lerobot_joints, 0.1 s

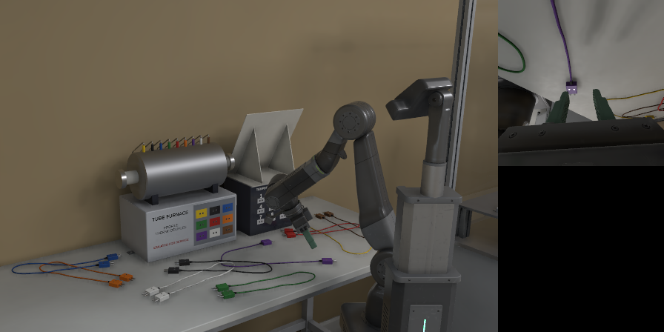R joints -61 26 104 -17 76 155, 319 206 68, 4 -50 -86, 100 6 1, 39. Torso joints 330. Base. Camera -1393 466 781, 97 -3 -25, -2 -100 1
{"j1.pos": -60.6, "j2.pos": 26.3, "j3.pos": 103.9, "j4.pos": -16.6, "j5.pos": 76.3, "j6.pos": 155.1, "grip.pos": 35, "t1.pos": 329.6, "forward.pos": 0.0, "left.pos": 0.0, "turn_left.pos": 0.0}

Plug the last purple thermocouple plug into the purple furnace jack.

{"j1.pos": -61.8, "j2.pos": 30.2, "j3.pos": 95.7, "j4.pos": -19.9, "j5.pos": 78.4, "j6.pos": 147.5, "grip.pos": 35, "t1.pos": 329.5, "forward.pos": 0.0, "left.pos": -0.1, "turn_left.pos": 0.0}
